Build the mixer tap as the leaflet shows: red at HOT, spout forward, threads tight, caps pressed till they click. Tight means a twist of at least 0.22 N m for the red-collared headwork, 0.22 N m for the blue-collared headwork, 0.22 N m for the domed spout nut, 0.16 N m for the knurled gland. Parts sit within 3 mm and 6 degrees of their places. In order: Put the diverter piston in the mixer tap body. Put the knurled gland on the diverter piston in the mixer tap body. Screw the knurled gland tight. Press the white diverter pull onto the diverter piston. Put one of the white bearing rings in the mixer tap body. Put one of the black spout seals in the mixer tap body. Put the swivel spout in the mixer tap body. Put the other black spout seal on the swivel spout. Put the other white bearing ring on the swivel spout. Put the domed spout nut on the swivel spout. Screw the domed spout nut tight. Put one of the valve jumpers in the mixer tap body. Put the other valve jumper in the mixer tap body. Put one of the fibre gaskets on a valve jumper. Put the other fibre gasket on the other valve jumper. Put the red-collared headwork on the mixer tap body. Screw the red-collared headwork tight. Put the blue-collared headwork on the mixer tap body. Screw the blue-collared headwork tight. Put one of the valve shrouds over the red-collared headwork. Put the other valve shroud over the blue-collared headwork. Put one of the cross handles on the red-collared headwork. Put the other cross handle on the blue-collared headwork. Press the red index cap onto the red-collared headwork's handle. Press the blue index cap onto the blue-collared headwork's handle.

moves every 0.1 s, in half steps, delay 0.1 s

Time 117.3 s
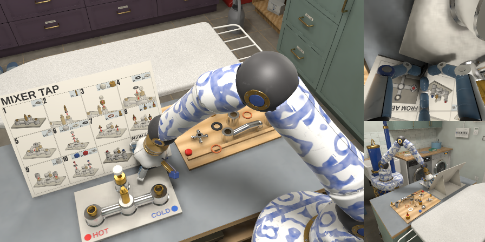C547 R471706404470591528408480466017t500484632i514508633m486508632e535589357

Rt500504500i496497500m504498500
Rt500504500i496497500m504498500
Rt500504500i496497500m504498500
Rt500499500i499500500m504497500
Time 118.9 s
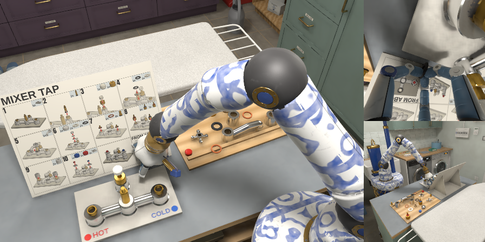C547 R472702402470591528408480466002t500488632i506504631m494504632e538586356

R507476492
R505484496
R503492498
hold
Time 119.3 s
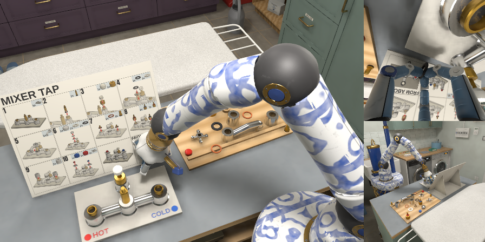C547 R474698401470591528408480466002t500488632i506504631m494504632e541583354

hold
hold
R517498493494498502500
R535496484488496507500
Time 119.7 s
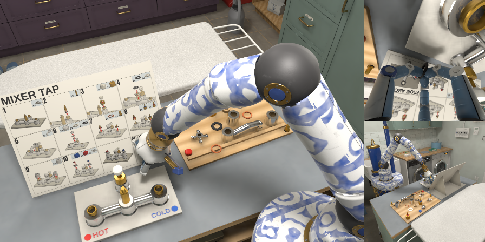C547 R474698401470592527408480466002t500488632i506504631m494504632e541583354

R557494476480494510500
R568496471475494510500
R575496467474492512500
R577496466472492513500
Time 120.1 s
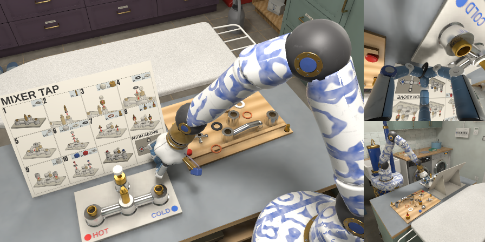C547 R486697395463592513411469467002t500488632i506504631m494504632e554578362

R577498466471490514500
R574500466469490512500
R569508469473492510500
R557516473477494509500
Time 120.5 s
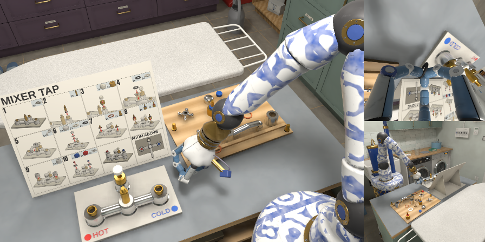C547 R501697387455589493416456469002t500488632i506504631m494504632e576578377

R536530481483494507500
R519540491491496504500
R506540498494498502500
R502530499
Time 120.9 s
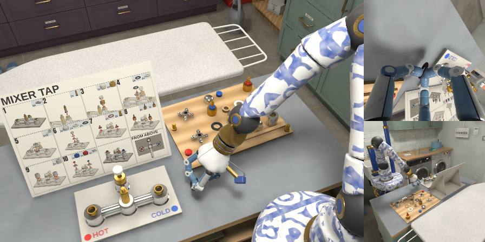C547 R508704383452586483419449471002t500488632i506504631m494504632e588585388

R500516500500500500500t500505496m505496497
R500506500
hold
hold
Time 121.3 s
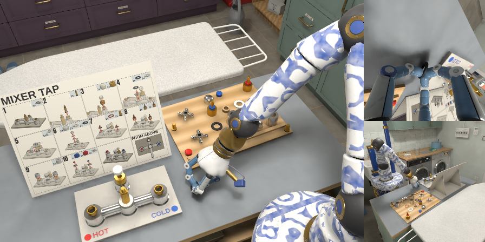C547 R508707383452586483419449471002t500488632i506504631m494504632e587588392

R502498499t500503498i498498498m502498498
R503494500t500500501i499500500m501500500
R506492501t500499500i501500500m499500500
R508490504t500498500i501501500m498501500
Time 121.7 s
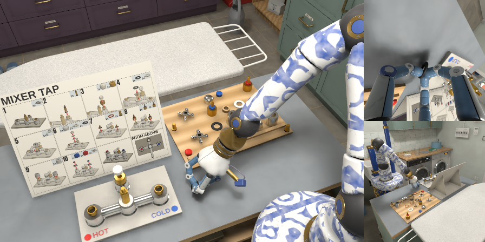C547 R508707384452586483419449471004t500487633i507505632m493504633e587588391

R511490505t500498499i502501499
R514490505500500497500t500498499i503501499m497501499
R510488503505500486500t500492500i509505500m491505500
R504486502510500473500t500487500i514507501m486508500
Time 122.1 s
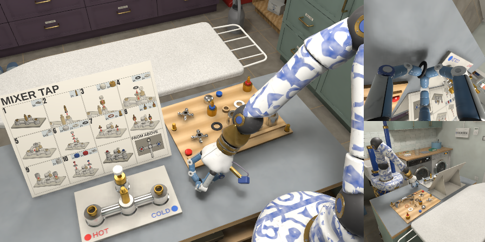C547 R511705384453587483418450471009t500485632i509506631m491505632e589586389

R499490498512500466500t500484503i516509502m483510501
R496494498511500465500t500489502i512507501
R494498499513500463500t500495501
R492502499515500462500t500499500
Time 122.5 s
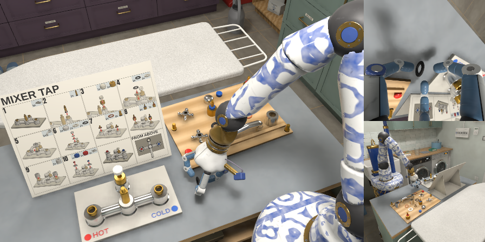C547 R511703385474596490409473468045t500468634i525515633m474515633e574578375

R492504496515500462500t500500499m499500500
R493504498514500465500
R497502500511500477500
R498500501
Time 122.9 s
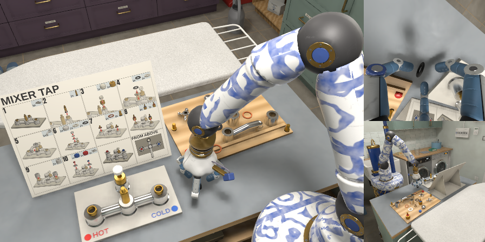C547 R511704385499600499406498467048t500468633i527516633m473516633e559577365

hold
hold
hold
hold
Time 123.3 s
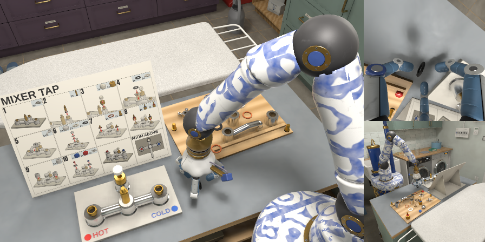C547 R511704385500600501406501467048t500468633i527516633m473516633e557578364

hold
R492502503
R485504503
R480504503
R480502500
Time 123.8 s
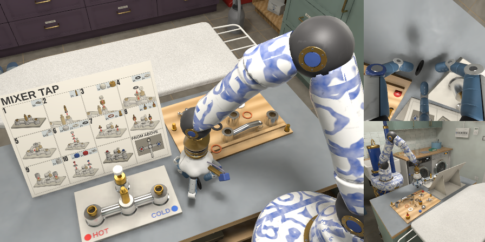C547 R509704385501600501406501467048t500468633i527516633m473516633e556578365

R482502499
R486502498
R488500497
R488496497
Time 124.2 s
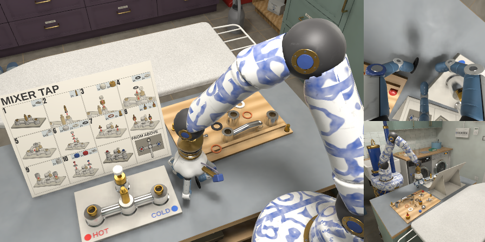C547 R505705385501600501406501467048t500468633i527516633m473516633e553580365

R492494496
R496494498
hold
R500498500
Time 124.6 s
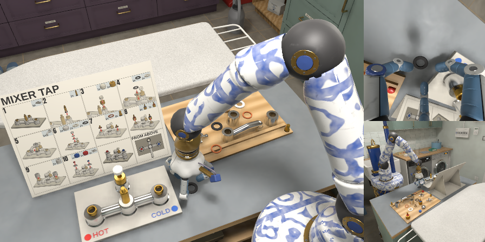C547 R504704384500600501406501467048t500468633i527516633m473516633e553580365

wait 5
R508508504
R513520508
R513530508
R508534504e480514507
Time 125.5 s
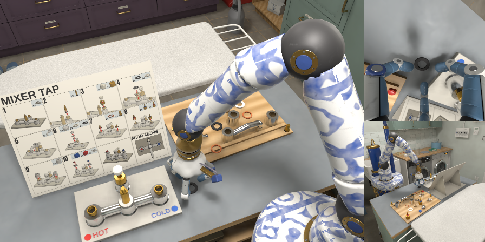C547 R505706385500600501406501467048t500468633i527516633m473516633e553580366

R503530500
R500520500500500500500
R501510502
hold
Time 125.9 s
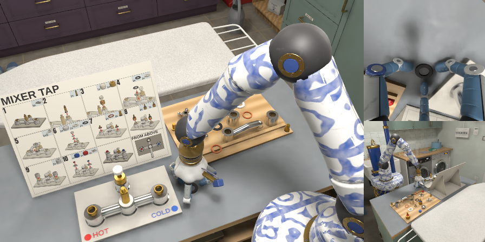C547 R506712386501600500406501467048t500468633i527516633m473516633e549583368

hold
Rt500502500i498498500m503499500
Rt500504500i496497500m505498500
Rm504497500
Ri496498500m504497500
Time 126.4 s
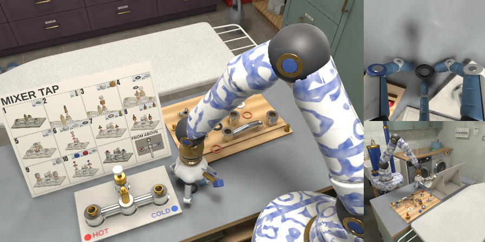C547 R506712386501600500406501467044t500470633i525515633m475515633e549583368

Rt500506500i496498500m504497500
Ri496498500m505498500
Ri496498500m505498500
Rt500499499i499499499m502499499
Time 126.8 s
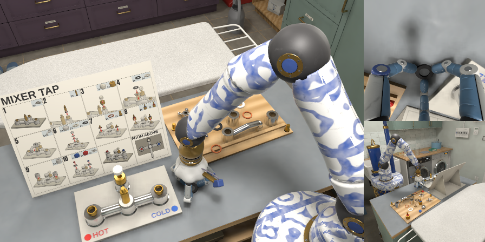C547 R506712386501600500406501467033t500475633i521512633m479512633e549583368

Rt500502498i495497497m505497497
R500496500
R500492500t500504499i495497498
R500488500t500504498i495497498m505497497
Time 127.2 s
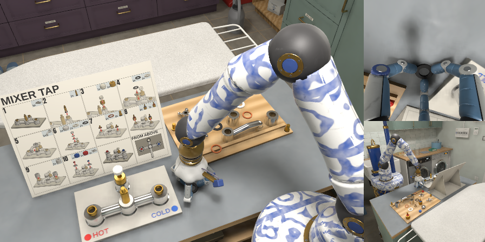C547 R506712386501600500406501467031t500475633i520511632m480511633e549583368

R500484500i494497497m506497497
R502480499t500505497i494496496m507496496
R502478499i493496496m508496496
R500480500
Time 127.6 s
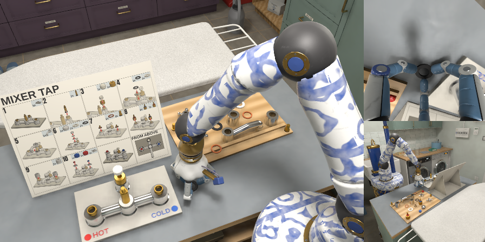C547 R506709386501600501406501467031t500476633i520512632m480511633e551581366

R498486501t500506497i492494496m510495495
R500492500t500507497i491494495m510495494
hold
hold
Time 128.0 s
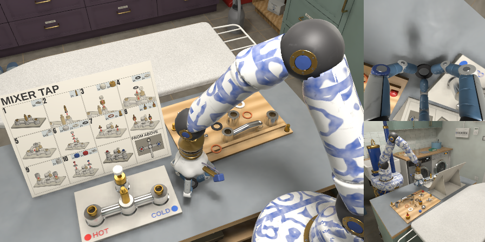C547 R506706386501600500406501467031t500476633i520512633m480511633e553580365

hold
R490482497
R477462492
R457448482
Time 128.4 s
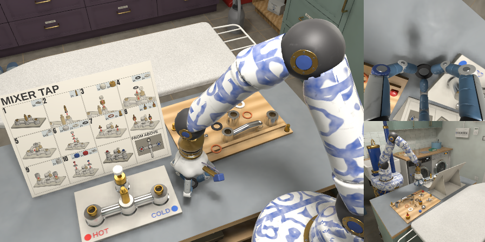C547 R505704385501600500406501467031t500476633i519512633m480511633e553580365

R437444474
R420442469
R412446468i492493495
R407448464
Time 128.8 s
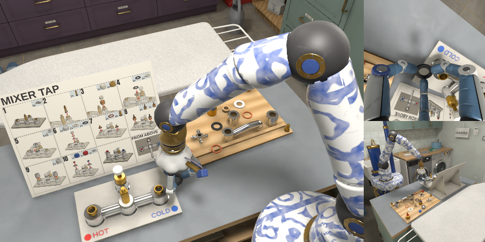C547 R493693381501600501406501467031t500476633i519512633m480510633e552578361

R406450462
R410456464
R415466468
R431486473
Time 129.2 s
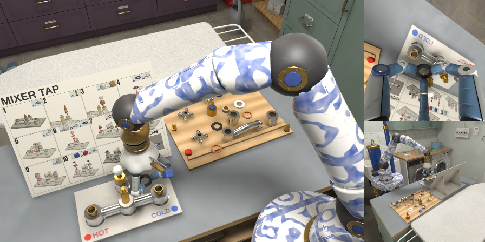C547 R474682373501600501406501467031t500476633i519512633m480510633e544583358

R449504480
R473522490
R490528497
R500520500
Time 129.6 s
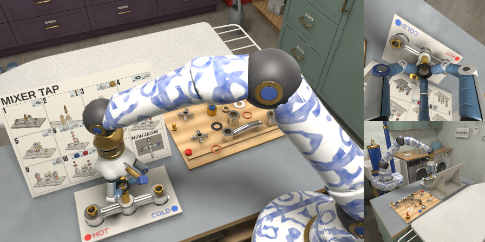C547 R462682369501600501406501467031t500476633i519512633m480510633e536588358

hold
Ri493492495m511496494
hold
hold
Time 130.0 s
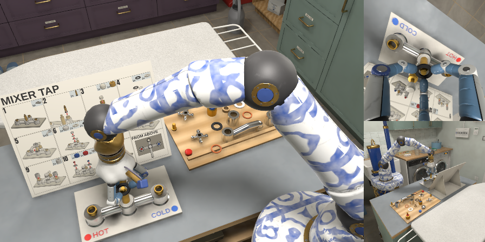C547 R462685369501600501406501467031t500476633i520512633m480510633e535589358

hold
hold
R502504499
R502508499
R500508500
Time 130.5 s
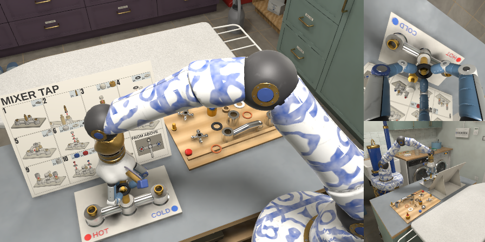C547 R462685369500600501406501467031t500475633i520511633m480510633e535589358

R501508502
R501506502
R498506501
R498506501
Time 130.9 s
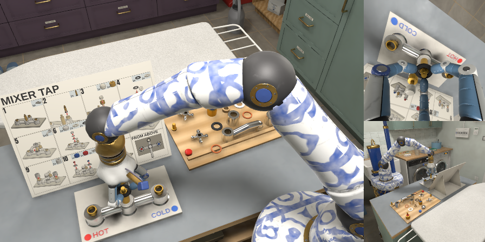C547 R462687369501600501406501467031t500475633i520511633m480510633e535590358

R500508500
hold
hold
hold
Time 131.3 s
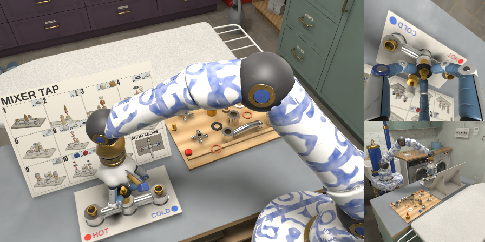C547 R462688369501600501406501467031t500475633i520511633m481510633e534590359

R500508500
R500518500
R500526500
R500530500
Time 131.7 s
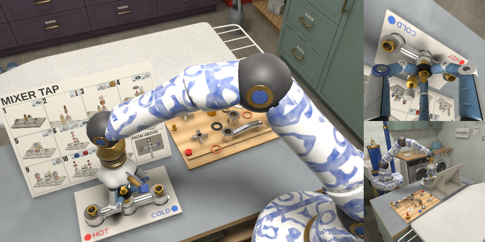C547 R462691369501600501406501467031t500475633i520511633m481510633e534591359

R500532500
R500528500
R500520500
R502514499
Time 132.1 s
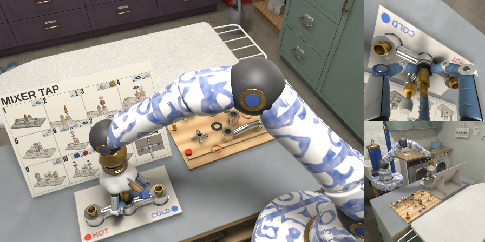C547 R462697369501600501406501467031t500475633i520511633m481511633e532593360

R502508499t500507495i492493494m509496495
hold
hold
hold
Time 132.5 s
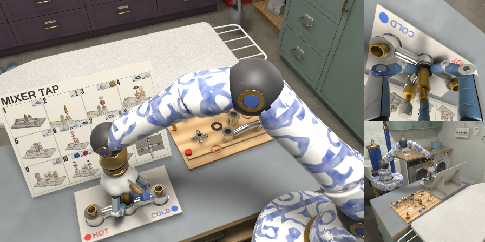C547 R462698369500600501406501467031t500475633i520511632m481511632e531594360

Rt500504498i496496497m505498497
Rt500500501i499500500m501500500
Rt500499500i501500500m499500500
Rt500498500i502501500m498501500
Rt500497500i503502500m497502500
Rt500496500i503502500m497502500
Ri504502500m495503500
Ri503502500
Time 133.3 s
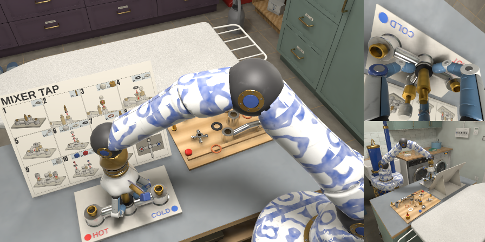C547 R462698369501600501406501467038t500471633i523513632m478512632e531594360

hold
Rm499501500
R500494500t500501500
R500486500
R501474502
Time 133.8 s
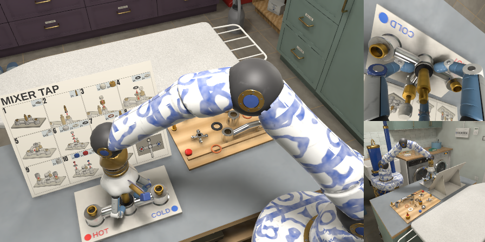C547 R462698369501600501406501467043t500470633i526514633m475514632e531594360

R501462502
R500454500
R500448500
R500452500
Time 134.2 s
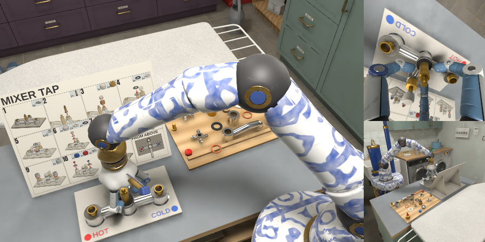C547 R462691369500600501406501467043t500471633i526514633m475514632e534591359

R500460500
R500476500
R500488500
hold
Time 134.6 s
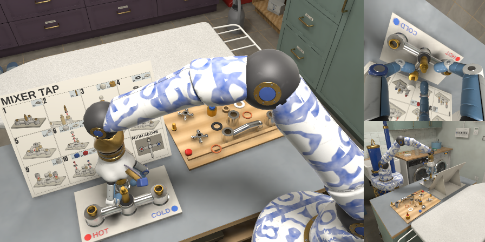C547 R462683369500600501406501467043t500471633i526514633m475514632e536588358

hold
hold
R513490511500504500500t500497500i502502500m498502500
R528482524500508500500
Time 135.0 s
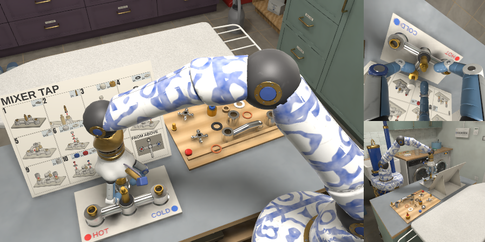C547 R462682369500600501406501467043t500471633i526514633m475515632e536588358

R551484542500514500500m498501500
R567496555499520498500
R577504565499524498500
R583508570500524500500
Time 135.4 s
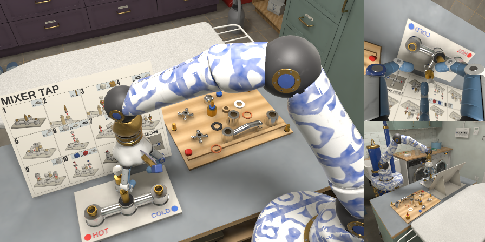C547 R474680379501600500402501479048t500468633i528516633m473516633e543583359

R586510571500524500500
R585512569499526498500
R583514570500526497500
R585514572502524499500
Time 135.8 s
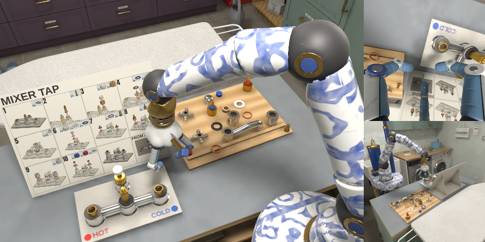C547 R492682393500600500400500497048t500468633i528516633m472516633e553579362

R585516569500524500500
R585518569500526500500
R583518570500526497500
R583520570500526497500
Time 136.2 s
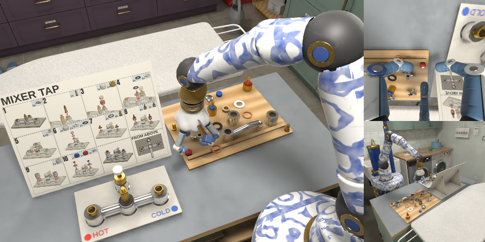C547 R510686408500600500401500515048t500468633i528516633m472516633e560577365

R583522570500524500500
R582524569500524500500
R576526563502522499500
R566528556502520499500
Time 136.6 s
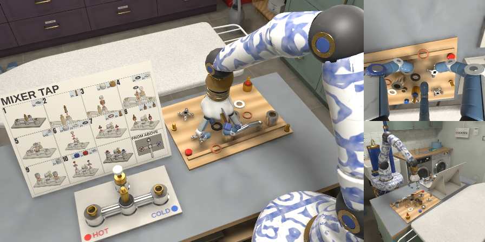C547 R527691422500600499405501532048t500468633i528516633m472516633e565578371

R548528539502516499500
R530526525500510500500
R514518509
hold
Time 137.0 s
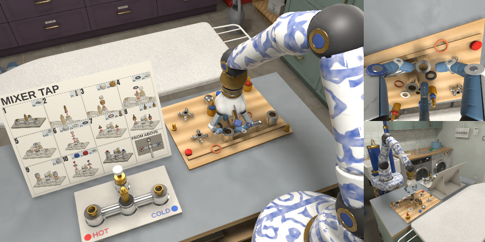C547 R536697429500600499409501541048t500468633i528516633m472516633e567580377

hold
hold
hold
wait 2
R498512501
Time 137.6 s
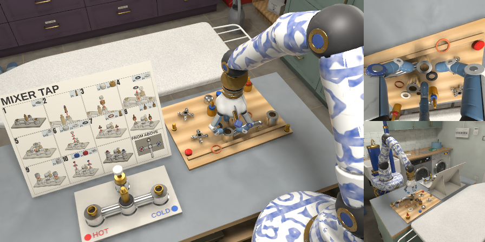C547 R536697429500600499409501541048t500468633i528516633m472516633e567581377

R500524503
R501530502502502499500
R500530500
R499526498
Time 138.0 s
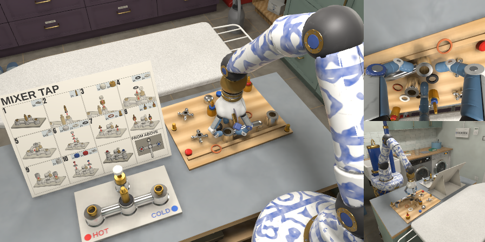C547 R536701430501600500409501542048t500468633i528516633m472516633e566582379

R500520500
hold
hold
R500500500
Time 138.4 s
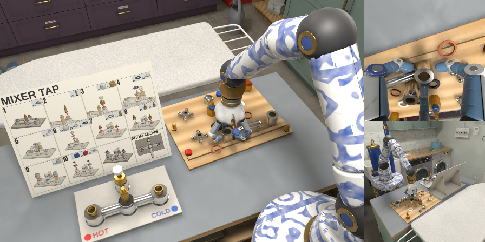C547 R536705430501600500409501542048t500468633i528516633m472516633e565584381

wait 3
Rt500504500i496497500m504498500
hold
Ri496497500m504498500
Rt500505500i496498500m504497500
